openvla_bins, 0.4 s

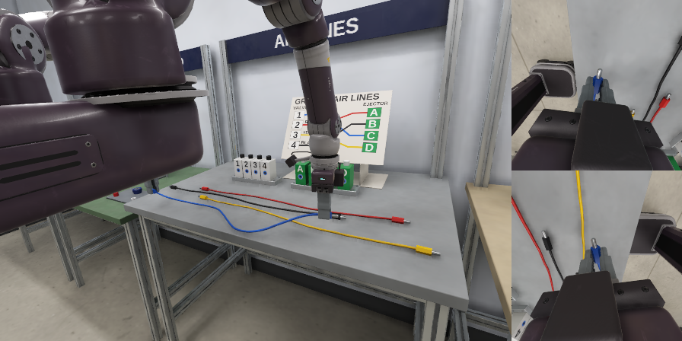R 178 108 669, 8 95 29, -36 30 -88, 16. L -398 74 1000, 8 96 27, 66 -26 71, 16. Base. Camera 1200, -8 -96 -28

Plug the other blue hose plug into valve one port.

128 128 129 128 128 128 0 128 128 130 128 128 128 0 184 148 129
